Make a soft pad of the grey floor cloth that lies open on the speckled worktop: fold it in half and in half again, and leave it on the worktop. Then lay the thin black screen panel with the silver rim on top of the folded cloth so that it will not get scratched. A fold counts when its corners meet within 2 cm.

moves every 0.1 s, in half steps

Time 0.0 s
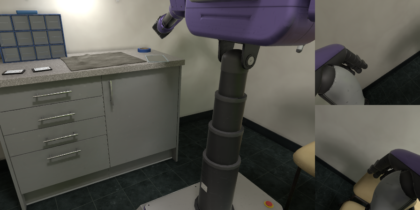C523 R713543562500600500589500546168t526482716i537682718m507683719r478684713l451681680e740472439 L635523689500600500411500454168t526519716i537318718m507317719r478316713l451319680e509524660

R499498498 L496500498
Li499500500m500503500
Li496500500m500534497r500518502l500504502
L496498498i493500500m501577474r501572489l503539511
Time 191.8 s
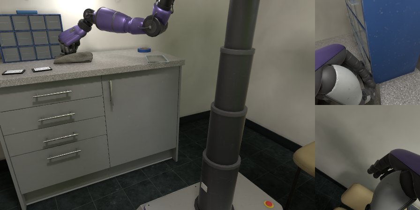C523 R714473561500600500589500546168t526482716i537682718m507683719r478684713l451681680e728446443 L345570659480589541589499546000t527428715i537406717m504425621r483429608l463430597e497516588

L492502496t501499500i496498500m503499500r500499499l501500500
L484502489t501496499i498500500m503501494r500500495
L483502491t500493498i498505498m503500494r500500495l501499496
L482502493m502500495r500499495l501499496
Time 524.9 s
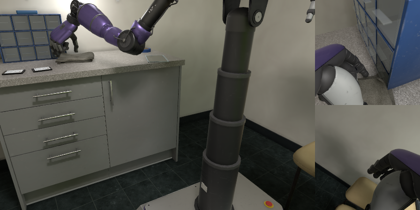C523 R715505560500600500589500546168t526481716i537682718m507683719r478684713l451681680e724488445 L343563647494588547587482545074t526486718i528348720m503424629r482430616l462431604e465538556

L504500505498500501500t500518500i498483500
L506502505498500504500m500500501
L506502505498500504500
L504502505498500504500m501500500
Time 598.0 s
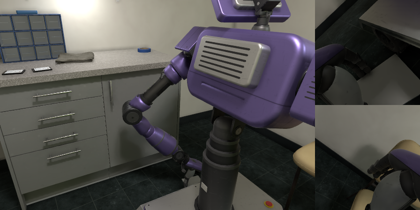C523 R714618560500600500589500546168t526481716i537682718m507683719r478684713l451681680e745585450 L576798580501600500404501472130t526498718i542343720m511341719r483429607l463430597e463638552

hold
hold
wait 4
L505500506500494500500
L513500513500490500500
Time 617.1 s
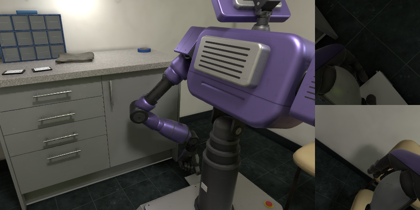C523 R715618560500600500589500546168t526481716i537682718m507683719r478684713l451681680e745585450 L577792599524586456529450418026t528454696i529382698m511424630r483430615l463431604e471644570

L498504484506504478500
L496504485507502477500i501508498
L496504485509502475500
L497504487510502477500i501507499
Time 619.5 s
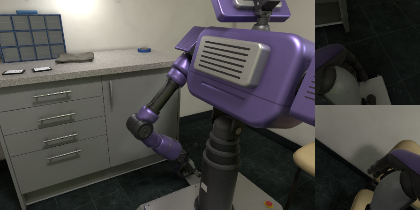C523 R715618560500600500589500546168t526481716i537682718m507683719r478684713l451681680e745585450 L579793598565575490539455419026t528454695i528381698m511424630r483430615l463431604e477643516

L509496498486492498500
L509494498482498499500
L506496498482504499500e455496606
L506496498479506499500
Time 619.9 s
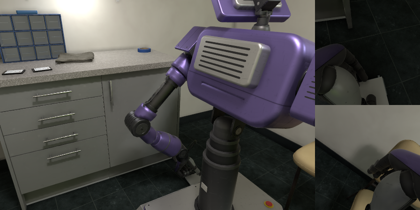C523 R715618560500600500589500546168t526481716i537682718m507683719r478684713l451681680e745585450 L579792599566574484542447426026t529454695i529381697m511424630r483430615l463431604e472642527

L504496499478506497500
L504494499478508497500
L503494498479508499500
L503494498479506499500
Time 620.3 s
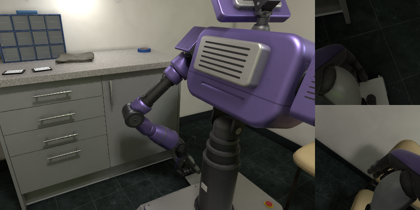C523 R715618560500600500589500546168t526481716i537682718m507683719r478684713l451681680e745585450 L579790599565570472540436434025t529454695i529382697m511424630r483430615l463431604e464639549

L505496496480506498500
L505498496483506498500
Li500505500
hold
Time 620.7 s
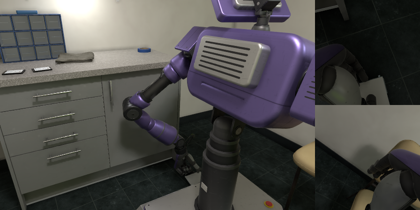C523 R715618560500600500589500546168t526481716i537682718m507683719r478684713l451681680e745585450 L579790600565567464539430440025t529454695i529383697m511424630r483430615l463431604e462636563

hold
Li500504500
hold
L507496489500500497500i500504501
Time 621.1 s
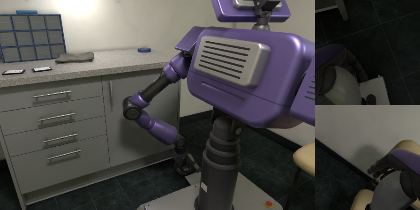C523 R715618560500600500589500546168t526481716i537682718m507683719r478684713l451681680e745585450 L579789600565567463538430440025t528454696i529383697m511424630r483430615l463431604e462636564

L506490488503500498500
L507488487504500499500
L507488487i500504500
L507488487502500499500
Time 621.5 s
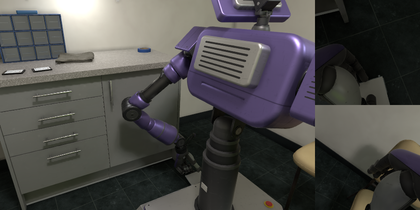C523 R715618560500600500589500546168t526481716i537682718m507683719r478684713l451681680e745585450 L579786599564568465538432437025t528454696i529382698m511424630r483430615l463431604e461636559

L507488487502502499500
L507490487
L509490488502500499500i500503499
L507488487e504504492
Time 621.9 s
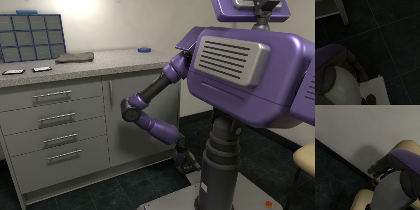C523 R715618560500600500589500546168t526481716i537682718m507683719r478684713l451681680e745585450 L579784598563570467538434435025t529454695i529382698m511424630r483430615l463431604e461635556

L507488487502500499500e503502498
L509490488e504504495
L507488487e504506492
L506490488502500499500e504504492
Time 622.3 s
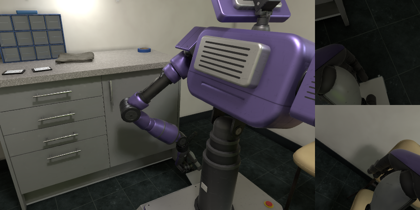C523 R715618560500600500589500546168t526481716i537682718m507683719r478684713l451681680e745585450 L580781597563571468539436434025t529454695i529382697m511424630r483430615l463431604e460634553

L507490487502502499500e504504492
L507488487502502499500e505506491
L507490487
L509490488502500499500
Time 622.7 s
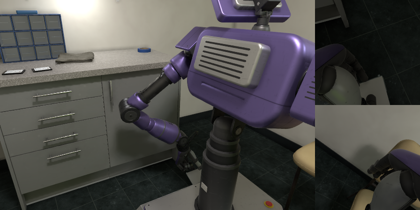C523 R715618560500600500589500546168t526481716i537682718m507683719r478684713l451681680e745585450 L580778596562572469539438432025t529454695i529382697m511424630r483430615l463431604e459633550

L509490488i499502500
L507490487500500500500
L506490488502500499500i499502501
L505494491
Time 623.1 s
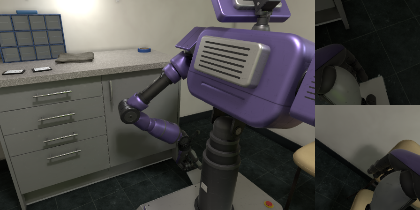C523 R715618560500600500589500546168t526481716i537682718m507683719r478684713l451681680e745585450 L581776595561573470539440431026t529454695i529381698m511424630r483430615l463431604e459633546

hold
hold
hold
hold
L504496489500500500500
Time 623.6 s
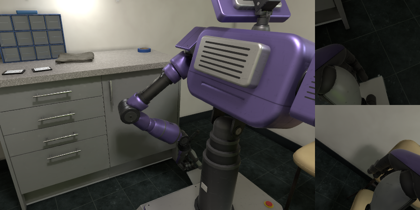C523 R715618560500600500589500546168t526481716i537682718m507683719r478684713l451681680e745585450 L581776595561573471539439431026t529454695i529381698m511424630r483430615l463431604e459633545

L507490487i500504499
L509488485501502502500
L509488485503502500500
L509488485
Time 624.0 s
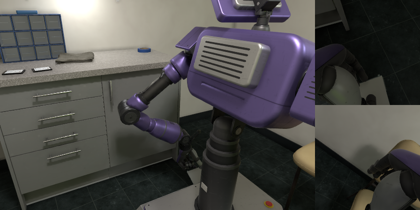C523 R715618560500600500589500546168t526481716i537682718m507683719r478684713l451681680e745585450 L582773594560575472539442429026t529454695i529381698m511424630r483430615l463431604e459633542

L506488485502500499500
L508488484502500499500
L508488484502500499500i500506499
L509488485502500499500i500508498e506504495
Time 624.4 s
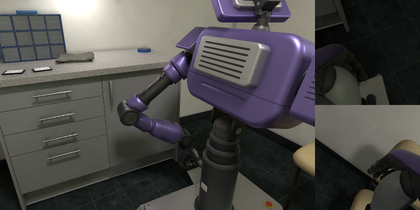C523 R715618560500600500589500546168t526481716i537682718m507683719r478684713l451681680e745585450 L582771592559576473540444427028t529454695i528377699m511424630r483430615l463431604e460632537

L509486483502502499500i501510497
L509486483502502499500i501512496e503504500
L509486483501500502500i502514496e502506506
L511486481500500500500i502515495e501504512
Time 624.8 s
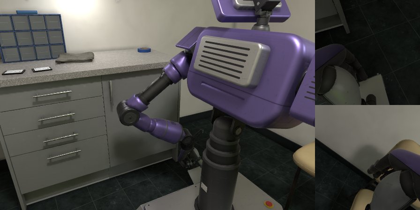C523 R715618560500600500589500546168t526481716i537682718m507683719r478684713l451681680e745585450 L583769591558577475540446426029t529454696i528375700m511424630r483430615l463431604e459631536

L511484481502500499500i502517494e500502510
L511482481502502499500i503519493
L511484481502502499500i503520493
L511484481502500499500i503521493e504504499
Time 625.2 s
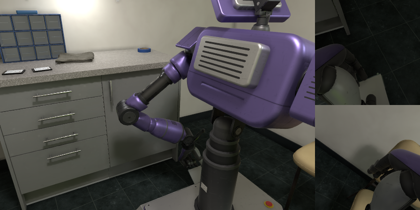C523 R715618560500600500589500546168t526481716i537682718m507683719r478684713l451681680e745585450 L584766589557579476540449424029t529454696i527374700m511424630r483430615l463431604e459630536

L512482480502500499500t500499499i503523492e501502507
L514482479t500499500i504524492e501504512
L514484479500502500500i504524491e501504512
L514484476500502500500i504525490e505506504
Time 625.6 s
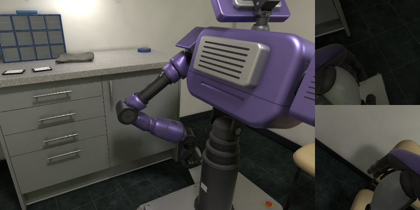C523 R714618560500600500589500546168t526481716i537682718m507683719r478684713l451681680e745585450 L584763588556580478540451422028t529454695i528375700m511424630r483430615l463431604e458629537

L516482475502502499500i504527489e507506492
L516482475502500499500t500501500i504528489e509508488
L516484475i505528489e509508485
L514488479499500498500i505528489
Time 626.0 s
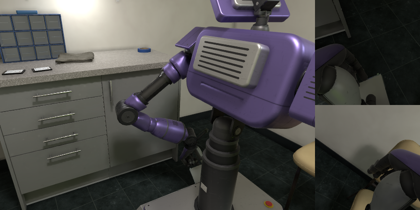C523 R714618560500600500589500546168t526481716i537682718m507683719r478684713l451681680e745585450 L585761586554582480541454421028t528454695i528377699m511424630r483430615l463431604e458629534

Li505529488
Li505530488
Li505530487
Li505531487
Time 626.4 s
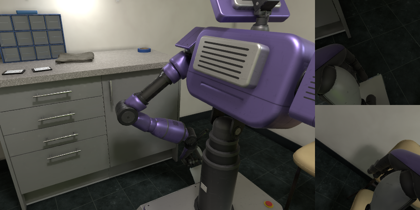C523 R715618560500600500589500546168t526481716i537682718m507683719r478684713l451681680e745585450 L585761586554582480541454421028t528455695i528378699m511424630r483430615l463431604e458629534

hold
Li505531486
hold
Li505531486
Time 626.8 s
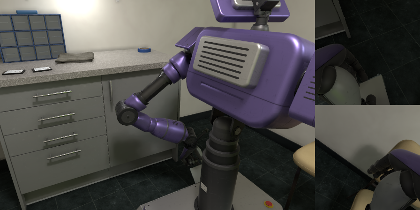C523 R715618560500600500589500546168t526481716i537682718m507683719r478684713l451681680e745585450 L585761586554582480540454421026t528455695i529381697m511424630r483430615l463431604e458629534

L512496486498500497500i505529487
L511500489495500496500
L510500490494500495500
L510500490495500496500i504524490
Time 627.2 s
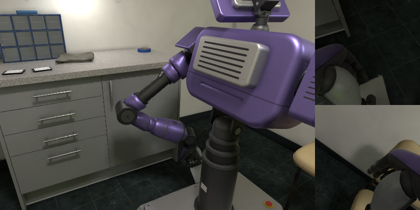C523 R715618560500600500589500546168t526481716i537682718m507683719r478684713l451681680e745585450 L585762586555580479540452422024t528455695i530386695m511424630r483430615l463431604e457629537

L510498490495500496500i504523491
L510498490495500496500
Li503520492
Li503519493
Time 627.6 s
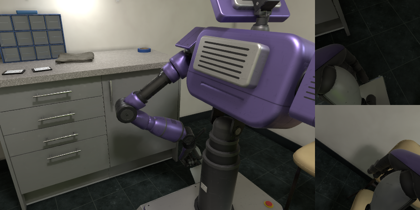C523 R715618560500600500589500546168t526481716i537682718m507683719r478684713l451681680e745585450 L584762587556579477539449423023t528455695i530388695m511424629r483430615l463431604e456628540

Li503517494
R497498500 Li502517494
Li502516495
Li502515495
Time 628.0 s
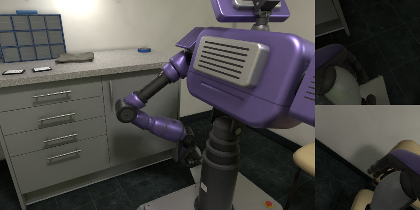C523 R715618560500600500589500546168t526481716i537682718m507683719r478684713l451681680e745585450 L584762587556580477540450423023t528455695i530387696m511424630r483430615l463431604e456628540

Li502514495
Li502514495
Li502514495
hold
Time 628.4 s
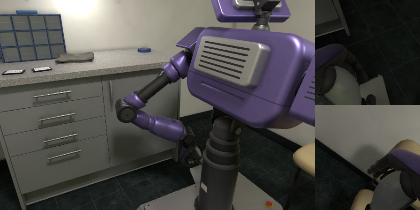C523 R715618560500600500589500546168t526481716i537682718m507683719r478684713l451681680e745585450 L584762587556580477540450423025t528455695i529384697m511424630r483430615l463431604e456628539

L513498485i502514495
L511502489496500495500
L510504490494500495500i502514496
L509504493
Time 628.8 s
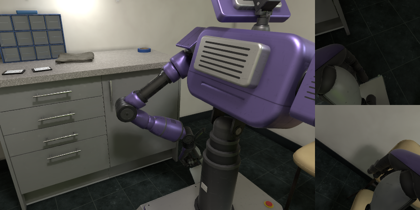C523 R715618560500600500589500546168t526481716i537682718m507683719r478684713l451681680e745585450 L584763588557578476539448424024t528455695i529385696m511424630r483430615l463431604e456628541

L508506494495502496500i501512497
L508508494494502495500
L506508495494500495500i501509498
L506508495495500496500i500507500
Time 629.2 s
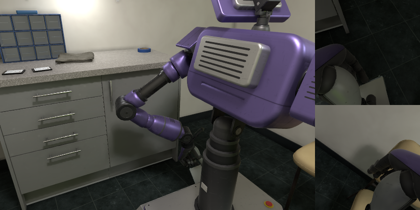C523 R715618560500600500589500546168t526481716i537682718m507683719r478684713l451681680e745585450 L584764588559577473538445426022t528455695i530388694m511424629r483430615l463431604e455627545

L506508495495500496500i500505501
Li499503502
L507504492i499501502
Li499499503
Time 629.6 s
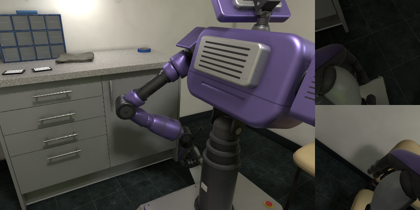C523 R715618560500600500589500546168t526481716i537682718m507683719r478684713l451681680e745585450 L584764589559576472538444426022t528455695i530389695m511424629r483430615l463431604e454627547

Li498498503
Li498497503
Li498497502
hold
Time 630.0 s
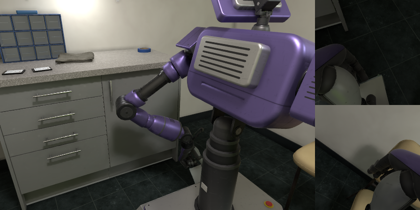C523 R715618560500600500589500546168t526481716i537682718m507683719r478684713l451681680e745585450 L585765588559575472537443427025t528455695i529383699m511424630r483430615l463431604e455628547

Li499499499
L500500500
L500502497
L500506497498500501500
L500506497
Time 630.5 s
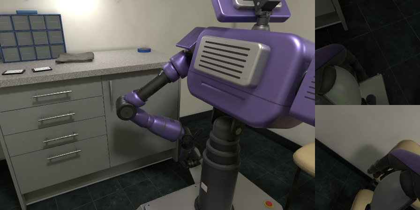C523 R715618560500600500589500546168t526481716i537682718m507683719r478684713l451681680e745585450 L585766587559575471537443427026t528455695i529382698m511424630r483430615l463431604e455628547

L500506497497498500500i499500499
L499506496
L501506494e509510511
L501506494
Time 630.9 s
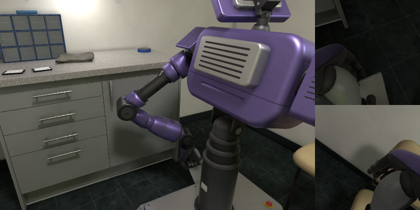C523 R715618560500600500589500546168t526481716i537682718m507683719r478684713l451681680e745585450 L585767587560575471538442428026t528455695i529381698m511424630r483430615l463431604e456629547

L500506497498498501500
L499508498496496501500
L500508503
L500508503497496500500
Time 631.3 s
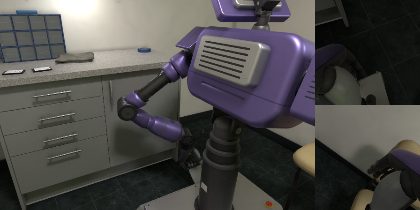C523 R715618560500600500589500546168t526481716i537682718m507683719r478684713l451681680e745585450 L584769587559575470539441430026t528455695i529381698m511424630r483430615l463431604e456630549

L500508503496496501500
L500508503496496501500
L500508503497496500500r500500501
L500506503497496500500
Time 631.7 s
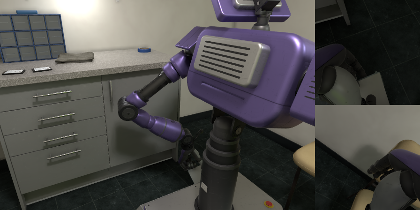C523 R715618560500600500589500546168t526481716i537682718m507683719r478684713l451681680e745585450 L584771588560574470542439433026t528455695i529381698m511424630r483430616l463431604e457631551

L501508504497496500500
L501508504497496500500
L498508504496496501500i499502499
L498508504497496502500i500502499
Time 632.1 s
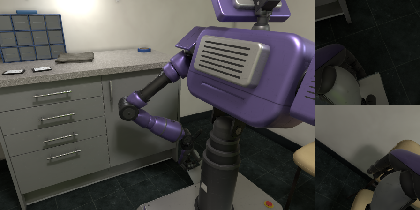C523 R715618560500600500589500546168t526481716i537682718m507683719r478684713l451681680e745585450 L584772589560574469544437436026t528455695i529381698m511424630r483430616l463431605e458632553

L500508503498496501500
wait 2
Lr500500499
hold
Li499501500
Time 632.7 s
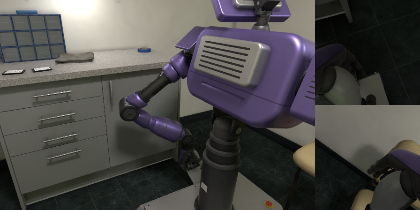C523 R715618560500600500589500546168t526481716i537682718m507683719r478684713l451681680e745585450 L583774589560574469545437437026t528455695i529382698m511424630r483430616l463431605e458632553

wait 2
Lt501495500i499500500
Lt501489500i500499500
hold
Lt500498500i500501500
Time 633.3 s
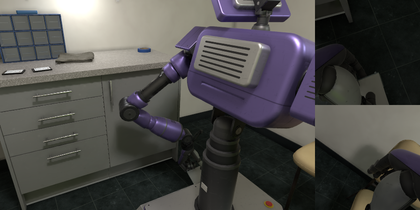C523 R715618560500600500589500546168t526481716i537682718m507683719r478684713l451681680e745585450 L584774589560574469545437437017t529446696i529381698m511424630r483430616l463431605e459632553

Lt500502499i501504499m500500499r500500499l500500499
Lt500500499i501507498m500500495r500500495l500500495
Lt501495498i502509497m500501494r500500495l501499495
Li501508498m500500494r500500495l502499496
